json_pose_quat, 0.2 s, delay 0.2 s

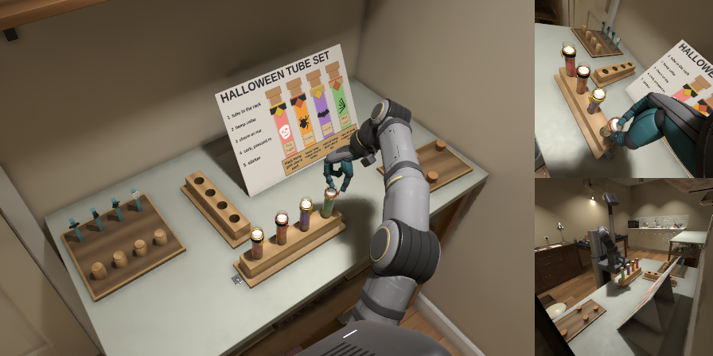R 401 -292 177, -26 12 -96, 91 36 -20, 7, tips 13 25 105, 13 53 105, 5 36 60. Base. Camera -69 240 960, 55 -39 -74, -58 -82 0
{"arm": {"position": [0.401, -0.292, 0.177], "rotation": [0.142, -0.566, -0.812, 0.024], "gripper": 0.007, "thumb": [0.013, 0.025, 0.105], "index": [0.013, 0.053, 0.105], "middle": [0.005, 0.036, 0.060]}, "base": [0.000, 0.000, 0.000]}

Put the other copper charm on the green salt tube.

{"arm": {"position": [0.399, -0.292, 0.193], "gripper": 0.006, "thumb": [0.013, 0.026, 0.105], "index": [0.012, 0.053, 0.105], "middle": [0.005, 0.036, 0.062]}}
